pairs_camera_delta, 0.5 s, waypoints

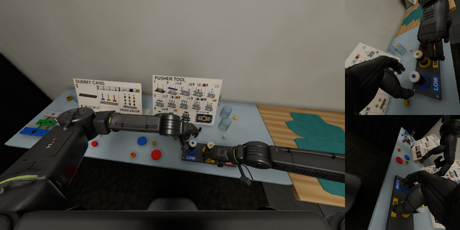R 181 216 526, 0 64 77, -89 -35 29, 51, tips 12 7 104, 20 71 105, 5 71 105, -9 33 56, -18 33 50. L 80 113 549, 0 64 77, -82 44 -36, 52, tips 13 -7 105, 20 -72 106, 5 -71 105, -8 -34 51, -18 -33 46. Base. Head 0 50. Camera 652, 0 -64 -77

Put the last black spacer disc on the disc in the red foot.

R: position x=-1 y=+0 z=-1 rotation rx=+0.0 ry=+0.1 rz=-0.1 grip=+1 thumb thumb_x=+0 thumb_y=+0 thumb_z=+0 index index_x=+0 index_y=+0 index_z=+0 middle middle_x=+0 middle_y=+0 middle_z=+0 ring ring_x=+0 ring_y=+0 ring_z=+0 little little_x=+0 little_y=+0 little_z=+0 | L: position x=-94 y=+3 z=-57 rotation rx=-0.5 ry=+10.5 rz=+13.2 grip=+1 thumb thumb_x=+0 thumb_y=+1 thumb_z=+0 index index_x=+0 index_y=+1 index_z=+0 middle middle_x=+1 middle_y=+0 middle_z=+0 ring ring_x=+0 ring_y=+0 ring_z=+4 little little_x=+0 little_y=+0 little_z=+3 | base forward=+0 left=+0 turn_left=+0.0
